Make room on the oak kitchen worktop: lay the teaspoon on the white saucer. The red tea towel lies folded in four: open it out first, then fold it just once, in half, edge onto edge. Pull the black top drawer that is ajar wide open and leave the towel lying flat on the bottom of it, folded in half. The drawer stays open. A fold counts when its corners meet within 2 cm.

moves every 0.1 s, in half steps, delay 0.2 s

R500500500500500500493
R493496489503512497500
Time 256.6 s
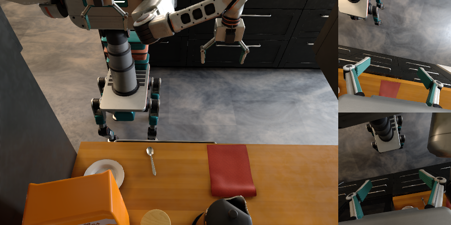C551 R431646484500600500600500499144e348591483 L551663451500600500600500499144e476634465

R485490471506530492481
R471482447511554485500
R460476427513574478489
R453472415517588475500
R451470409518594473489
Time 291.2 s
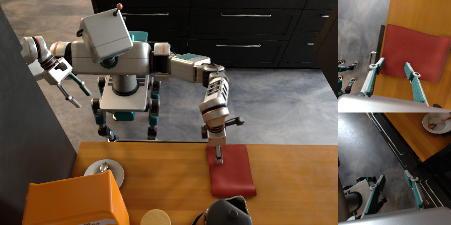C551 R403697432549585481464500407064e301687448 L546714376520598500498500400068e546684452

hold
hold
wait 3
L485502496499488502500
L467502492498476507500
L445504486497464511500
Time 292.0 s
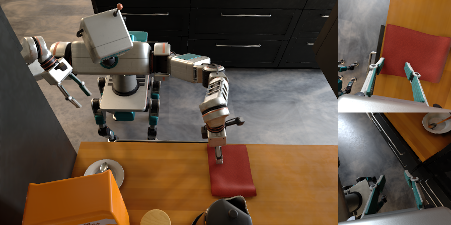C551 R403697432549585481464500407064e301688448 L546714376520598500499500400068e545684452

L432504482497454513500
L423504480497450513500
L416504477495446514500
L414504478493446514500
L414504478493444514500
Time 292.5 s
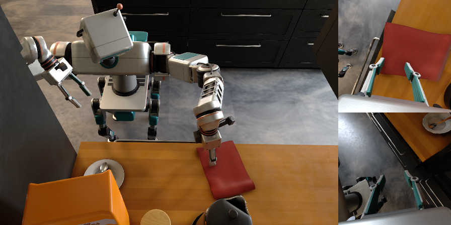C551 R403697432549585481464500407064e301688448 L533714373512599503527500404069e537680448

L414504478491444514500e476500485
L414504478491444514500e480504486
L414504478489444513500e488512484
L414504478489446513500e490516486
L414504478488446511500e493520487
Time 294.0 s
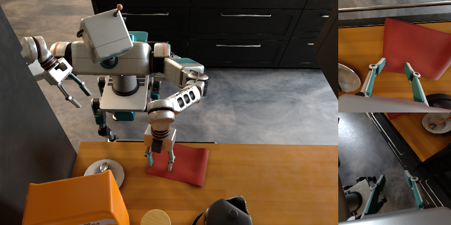C551 R403697432549585481464500407064e301688448 L485714362497598483598499481067e525685439

L435502485488460501496
L458502489492474502509
L476502494
hold
L496504499498498500500
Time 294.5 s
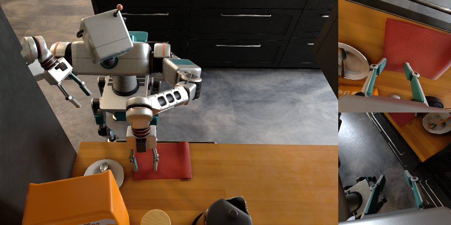C551 R403697432549585481464500407064e301688448 L473714359501597476600500505064e518685437

hold
hold
L500502500
hold
hold
L499502496500496500500
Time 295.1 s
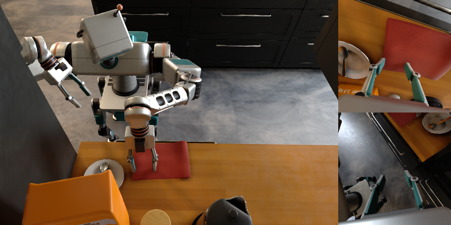C551 R403697432549585481464500407064e301688448 L473714359501597475600500506067e518685437

L500502492500492500500
L500502490500488500500
Re500498500 L500502490500488498500e484504494
L501506494e490512492
L501508496500496500490e496516493
L500506498500498500490e499516494
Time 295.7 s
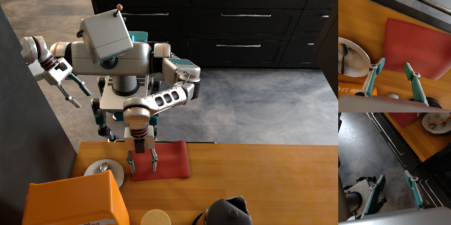C551 R403697432549585481464500407064e301688448 L473714358503597475599500512068e516685436

L501506498500500500490e499506496
L501508498500500500496e501506498
hold
L502508500500500498490
L502506500501500498490
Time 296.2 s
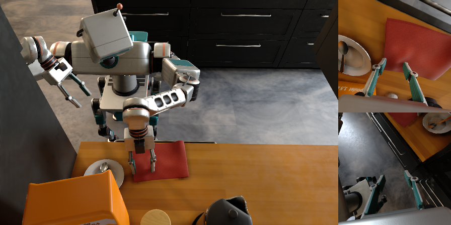C551 R403697432549585481464500407064e301687448 L473714358503597475599501513054e516686436

L502508500501500498495
hold
hold
hold
L501508498500500498490
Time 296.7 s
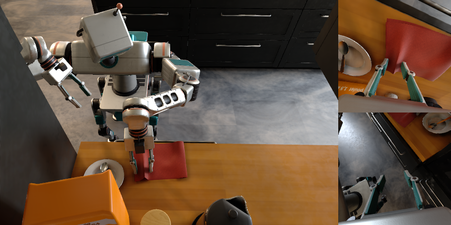C551 R403697432549585481464500407064e301687449 L472713358503597475599501513041e516686436

L501508498500500498490
L503508497500500498495
hold
hold
hold
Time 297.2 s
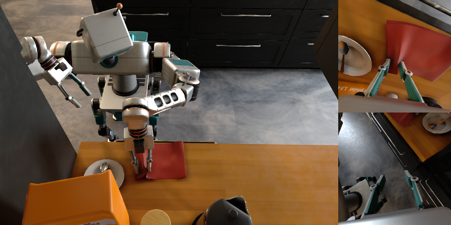C551 R403697432549585481464500407064e301687449 L472713358503597475599501513030e516686436

L503508497501500498490
L503510497501500498490
L501510498501500498491
L503510497500500498491
L503512497500500500491
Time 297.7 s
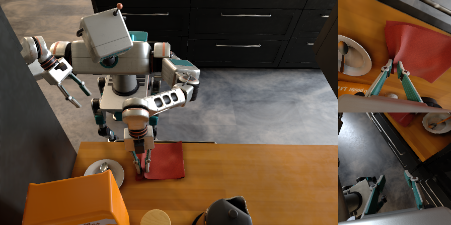C551 R403697432549585481464500407064e301687449 L472714358503597475599500513017e516686436

L501510498500500500495
hold
L500508498
hold
hold
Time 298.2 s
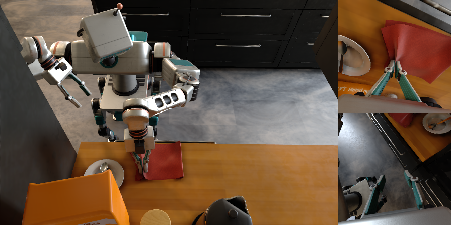C551 R403697432549585481464500407064e301687449 L473714358503597475599500513003e516686436

L500508498500500500490
hold
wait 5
L510490500500502500500
L522472499498504499500
L537454499495504497500
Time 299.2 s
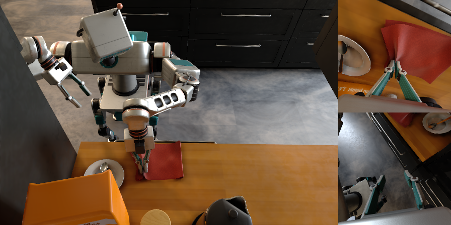C551 R403697432549585481464500407064e301687449 L473714358503597475599500513003e516686436

L548440501495504495500
L552438504493506489500
L556442503492506485500
L554448501492506483500
L548452503494506485500
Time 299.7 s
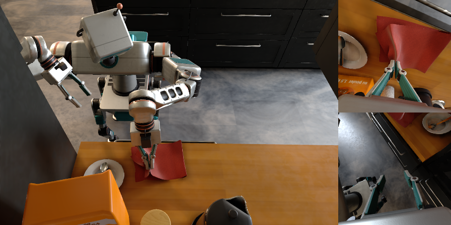C551 R403697432549585481464500407064e301687449 L481704358506596471599496510003e518682438

L532466503495504489500
hold
hold
hold
L502500500
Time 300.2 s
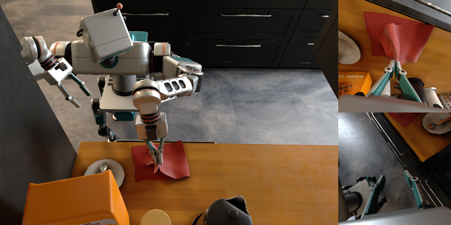C551 R403697432549585481464500407064e301687449 L487698358512594468599490507003e520679440

hold
hold
hold
hold
L500502498
hold
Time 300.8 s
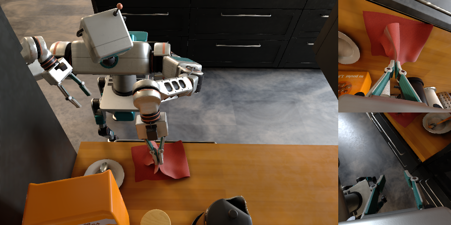C551 R403697432549585481464500407064e301687449 L488697358512594468599490508003e520679440

hold
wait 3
L519484504497502495500
L540466505493506489500
L562446508488508486500
L574440509488512482500
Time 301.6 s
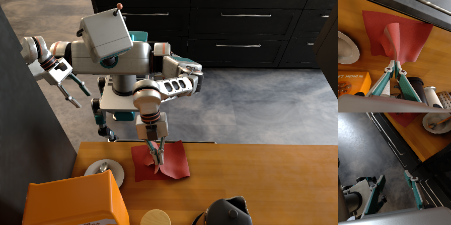C551 R403697432549585481464500407064e301687449 L489697358513593467599489507003e520679440

L583444511489512480500
L589452511490514476500
L594462512491514473500
L597472511493514473500e550512519
L602486512497510472500e549520517
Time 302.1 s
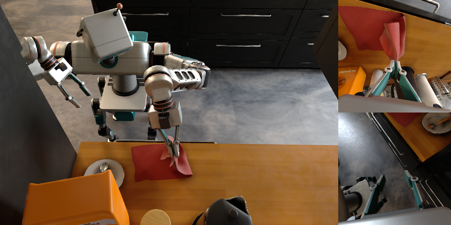C551 R403697432549585481464500407064e301687449 L505686360522588458597475500003e529676445

R503500497 L601500510502508473500
R522500482500502498500 L599514511504506472500
R545500464 L597526511506506474500
R569502444499504494500 L595538512508504475500
R586502430497504495500 L593550508510502475500
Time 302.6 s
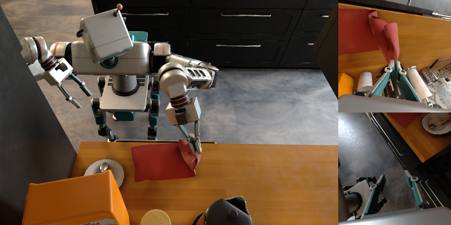C551 R405697430549585481464500407064e303687447 L524685362535583456591458494003e539681448

R593502424496506493500 L584558508513498476500
R598500421496506493500 L578566508513494478500
R600502420496506491500 L570572508514492482500
R600502418496506491500 L561580506513492485500
R599504416496508491500 L548580505512494489500
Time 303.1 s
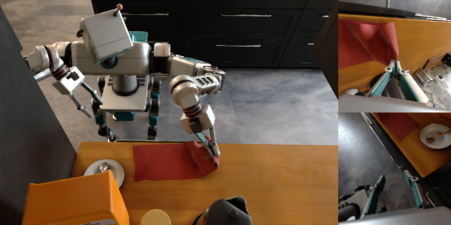C551 R420697417551583479461500408064e314687442 L539695363546580461584447491003e545687450

R599504416496508491500 L538574503510494491500
R597508417 L525552502
R597514417496504493500 L513530501
R595522415 L504512501
R593526416495502495500
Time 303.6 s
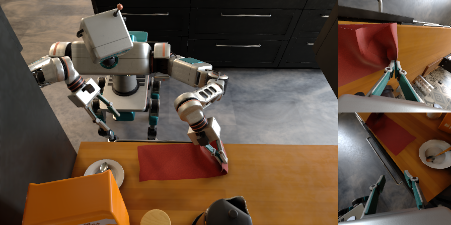C551 R441698399554580475458501409064e334687435 L548709364553579469581442491003e550694451

R590532414
R586534415
R576532424497502497500
R563528437
R542520459
